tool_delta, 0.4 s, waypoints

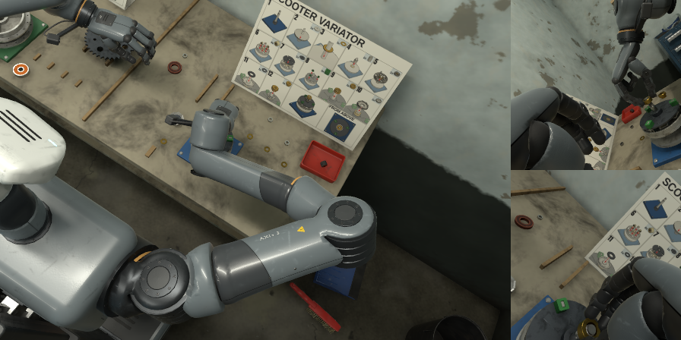R 63 973 516, 0 100 0, 36 0 93, 16, tips 17 29 124, 25 63 124, 6 60 125, -14 43 56. L -135 920 668, 52 84 -13, -82 54 21, 31, tips 17 -23 123, 26 -70 124, 6 -71 125, -15 -71 121. Base. Camera 1106, 16 91 38, 99 -17 0

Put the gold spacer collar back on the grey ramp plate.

R500500508500500500485t502511497i500495499m500495498r500500500 L500500500500500500499t500500500i500501500m500500500r500500500
